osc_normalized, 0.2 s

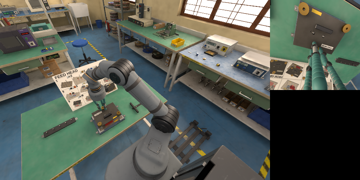R 524 42 82, 0 0 -100, -89 46 0, 25. Base. Camera 5 122 761, 56 -40 -72, -58 -81 0

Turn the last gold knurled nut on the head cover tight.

[0.000, 0.000, 0.000, 0.009, 0.004, -0.715, 0.73, 0.000, 0.000, 0.000]
